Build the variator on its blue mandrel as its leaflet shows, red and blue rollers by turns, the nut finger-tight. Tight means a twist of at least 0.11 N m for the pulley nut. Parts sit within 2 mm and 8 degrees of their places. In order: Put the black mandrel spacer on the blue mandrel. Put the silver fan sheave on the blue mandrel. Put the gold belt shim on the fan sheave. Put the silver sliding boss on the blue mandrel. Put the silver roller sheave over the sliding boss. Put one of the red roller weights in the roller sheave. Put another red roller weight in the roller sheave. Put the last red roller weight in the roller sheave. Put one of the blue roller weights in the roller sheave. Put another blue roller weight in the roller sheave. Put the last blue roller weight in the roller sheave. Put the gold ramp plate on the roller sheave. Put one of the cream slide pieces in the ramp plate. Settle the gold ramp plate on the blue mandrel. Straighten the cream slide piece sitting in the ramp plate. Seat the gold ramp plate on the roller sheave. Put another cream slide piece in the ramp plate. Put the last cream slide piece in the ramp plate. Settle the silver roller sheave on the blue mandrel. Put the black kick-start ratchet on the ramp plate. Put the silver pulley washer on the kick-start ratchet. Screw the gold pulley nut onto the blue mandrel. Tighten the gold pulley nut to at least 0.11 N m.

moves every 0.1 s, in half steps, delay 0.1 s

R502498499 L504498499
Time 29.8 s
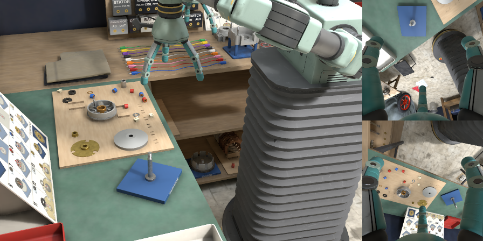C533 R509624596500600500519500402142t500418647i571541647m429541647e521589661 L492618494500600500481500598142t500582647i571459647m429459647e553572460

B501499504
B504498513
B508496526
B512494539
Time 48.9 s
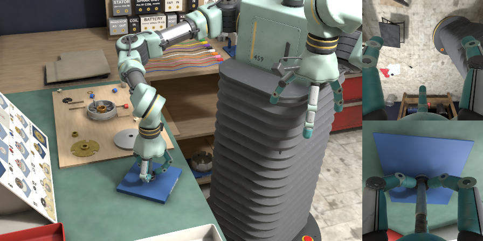C533 R479698484500600500570500429024t500478632i517509633m483509633e462629552 L569617445500600500427500568142t500582647i571459647m429459647e637576438

Rt500495500i506504500m494504500
hold
hold
hold
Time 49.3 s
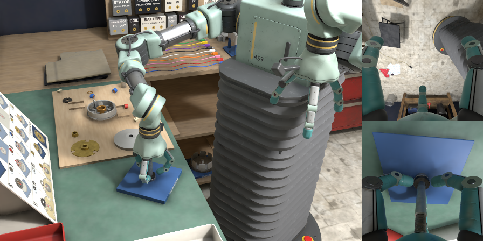C533 R479698484500600500570500429036t500473632i522513633m478513633e462629552 L569617445500600500427500568142t500582647i571459647m429459647e637576438

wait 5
R500498506
R498498507
hold
R499498504
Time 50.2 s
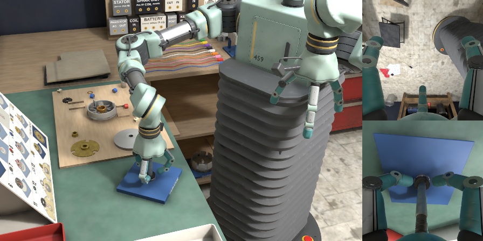C533 R479698485500600500570500429037t500473632i523513633m477513633e462629553 L569617445500600500427500568142t500582647i571459647m429459647e637576438

hold
hold
R501486502
R501468502
R500438500
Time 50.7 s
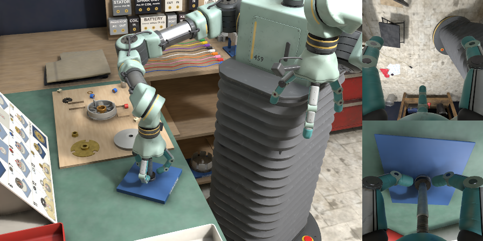C533 R479697485500600500570500429037t500473632i523513633m477513633e462628553 L569617445500600500427500568142t500582647i571459647m429459647e637576438

R501412502
R499392504
R497390513t500497500i504502500m497502500
R490410534t500493504i511506508m489506508
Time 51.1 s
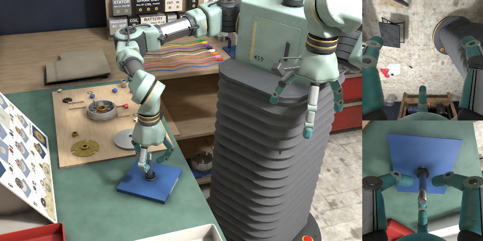C533 R479683485500600500570500429037t500473632i523513633m477513633e460618553 L569617445500600500427500568142t500582647i571459647m429459647e637576438

R479438560502500501500t500486512i516509514m484510514
R467466592505500503500t500474513i522513512m478513512
R455484620507500502500t500474509i523514507m476514507
R448500638507500502500t500473503i524514502m476514502
